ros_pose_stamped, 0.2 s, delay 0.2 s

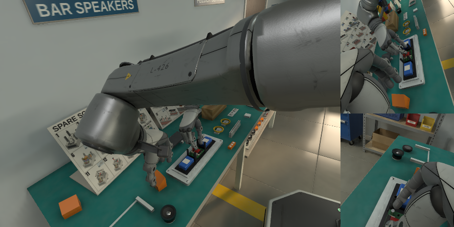R 583 199 75, -36 9 -93, 18 98 2, 12, tips 15 31 134, 16 70 136, 7 47 81, -10 43 72. L 566 486 218, 0 0 -100, -21 98 0, 66, tips 12 -10 134, 26 -92 135, 7 -92 135, -11 -44 71. Base. Camera 347 744 565, 48 -73 -49, -86 -49 -11
right_pose: {position: {x: 0.5833, y: 0.1990, z: 0.0753}, orientation: {x: -0.087, y: -0.978, z: -0.028, w: 0.185}}
right_gripper: {position: 0.0121}
right_thumb: {thumb_x: 0.0153, thumb_y: 0.0306, thumb_z: 0.1340}
right_index: {index_x: 0.0164, index_y: 0.0705, index_z: 0.1359}
right_middle: {middle_x: 0.0072, middle_y: 0.0472, middle_z: 0.0807}
right_ring: {ring_x: -0.0105, ring_y: 0.0433, ring_z: 0.0716}
left_pose: {position: {x: 0.5663, y: 0.4859, z: 0.2179}, orientation: {x: 0.103, y: -0.995, z: 0.002, w: 0.001}}
left_gripper: {position: 0.0662}
left_thumb: {thumb_x: 0.0119, thumb_y: -0.0097, thumb_z: 0.1336}
left_index: {index_x: 0.0257, index_y: -0.0920, index_z: 0.1351}
left_middle: {middle_x: 0.0067, middle_y: -0.0923, middle_z: 0.1354}
left_ring: {ring_x: -0.0106, ring_y: -0.0437, ring_z: 0.0713}
base: {forward: 0.0000, left: 0.0000, turn_left: 0.000}

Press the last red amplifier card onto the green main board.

right_pose: {position: {x: 0.5841, y: 0.1985, z: 0.0787}, orientation: {x: -0.088, y: -0.985, z: -0.023, w: 0.150}}
right_thumb: {thumb_x: 0.0155, thumb_y: 0.0300, thumb_z: 0.1341}
right_index: {index_x: 0.0163, index_y: 0.0703, index_z: 0.1359}
right_middle: {middle_x: 0.0071, middle_y: 0.0473, middle_z: 0.0809}
right_ring: {ring_x: -0.0105, ring_y: 0.0433, ring_z: 0.0709}
left_gripper: {position: 0.0664}
left_thumb: {thumb_x: 0.0122, thumb_y: -0.0098, thumb_z: 0.1336}
left_index: {index_x: 0.0257, index_y: -0.0916, index_z: 0.1351}
left_middle: {middle_x: 0.0066, middle_y: -0.0925, middle_z: 0.1354}
left_ring: {ring_x: -0.0105, ring_y: -0.0437, ring_z: 0.0714}
base: {forward: 0.0000, left: -0.0001, turn_left: 0.000}
